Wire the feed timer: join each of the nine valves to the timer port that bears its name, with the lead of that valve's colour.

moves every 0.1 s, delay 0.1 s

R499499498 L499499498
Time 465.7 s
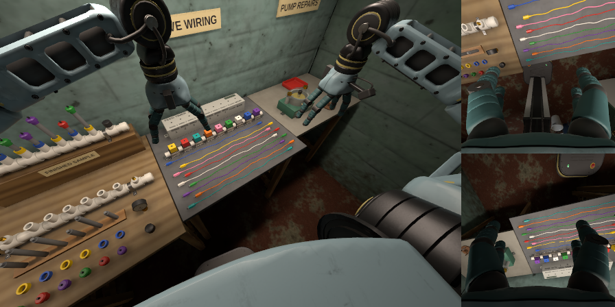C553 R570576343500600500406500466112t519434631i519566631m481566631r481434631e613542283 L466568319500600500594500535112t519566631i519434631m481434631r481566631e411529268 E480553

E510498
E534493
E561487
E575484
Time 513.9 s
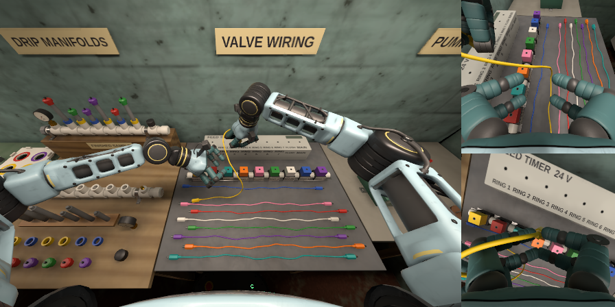C549 R508607356488596524593502537004t519491606i519511608m481504611r481496611e573560296 L491608322576564513512505401035t519525610i519474610m481474610r481525610e387561272 E500549

R496530536502505501500 L477499493498502525500
R498531525 L478498493497502525500
R499528515 L479498493497501526500
R500523508 L479498493497501526500
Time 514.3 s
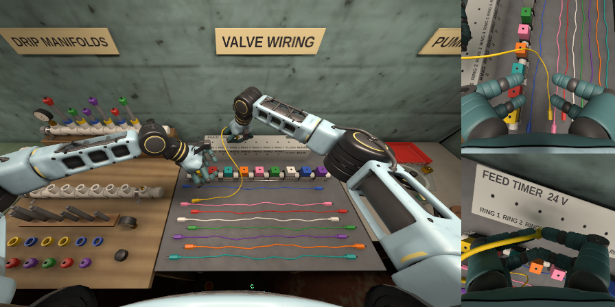C549 R506616368489596525595503532004t519491606i519511608m481504611r481496611e564563297 L483608320556582510509505401035t519525610i519474610m481474610r481525610e389555274 E500549

R501515504 L479499493498502526500
R501508501 L479499493498502526500
L479499493498502526500
R501501499501500500500 L479499493497502525500
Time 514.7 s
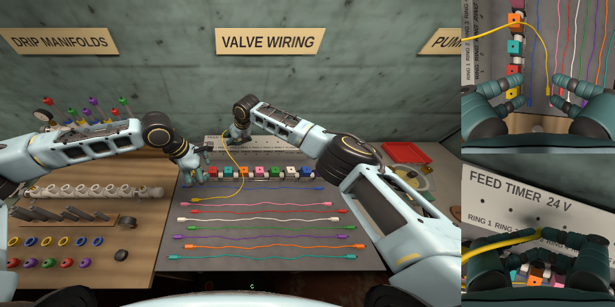C549 R506621369489596526595503531004t519491606i519511608m481504611r481496611e562565297 L475608318531595507506505400035t519525610i519474610m481474610r481525610e392550278 E500549

L479499493497502525500e519485516
R501499498 L479500493497502525500e519484515
L479500493497502526500
L479500493497502526500
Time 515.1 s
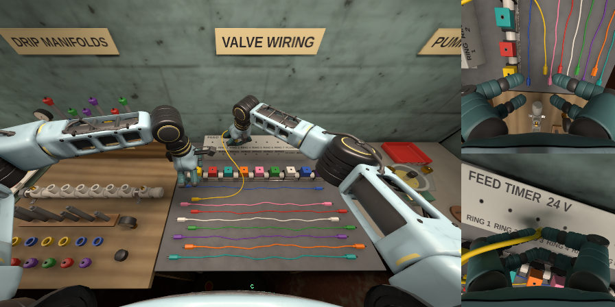C549 R506621369489596527595502532004t519491606i519511608m481504611r481496611e562565297 L467608316504600504503504400035t519525610i519474610m481474610r481525610e397545282 E500549

R501499499 L480499494498501525500
L481499494498501523500
L484500494498501520500
L488500495498501516500
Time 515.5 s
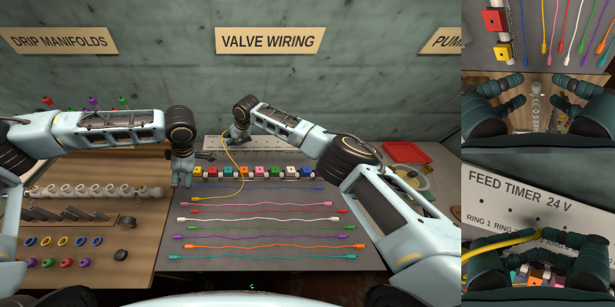C549 R506621369489596527595502531004t519491606i519511608m481504611r481496611e562565297 L460608315478597501501502400035t519525610i519474610m481474610r481525610e403542286 E500549

L492500496499501511500
hold
hold
hold
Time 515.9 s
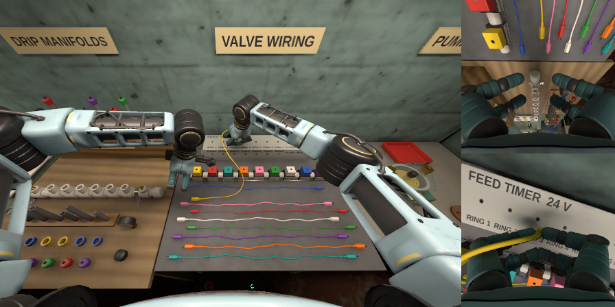C549 R506621369489596527595502531004t519491606i519511608m481504611r481496611e562565297 L457608314466594500500501400035t519525610i519474610m481474610r481525610e405542287 E500549

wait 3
R501499499
L501500499
hold
hold
R501499499
R500500501
R499501503
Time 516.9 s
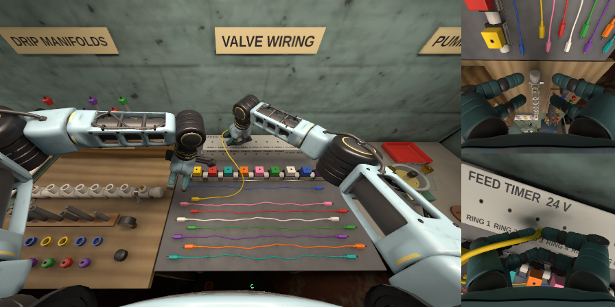C549 R506621370489596527595502531004t519491606i519511608m481504611r481496611e562565297 L457608314466594500500501400035t519525610i519474610m481474610r481525610e405542288 E500549

R497504506
R496506507
R497507506
R498508504
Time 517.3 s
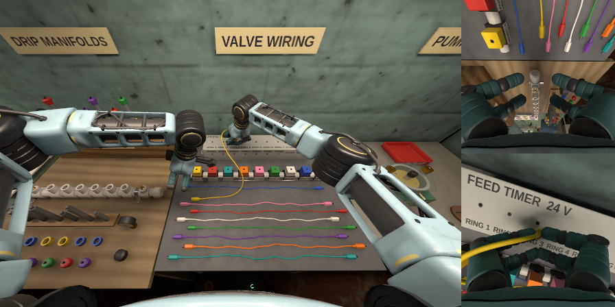C549 R505623372489596527595503531004t519491606i519511608m481504611r481496611e558565297 L457608314466594500500501400035t519525610i519474610m481474610r481525610e405542288 E500549

R499509502
R500510500
R501510499
R501512498
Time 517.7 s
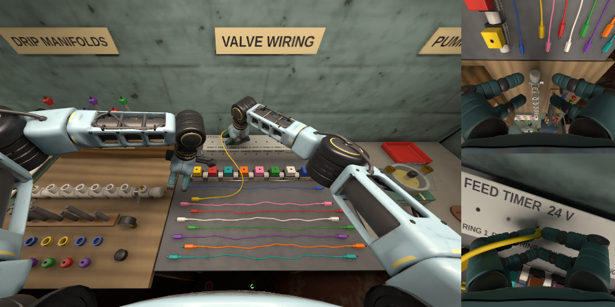C549 R504624373489595527595502531004t519491605i519511608m481504611r481496611e556566297 L457608314466594501500501400035t519525610i519474610m481474610r481525610e405542288 E500549

hold
R501511499
R501511499499500500500
hold
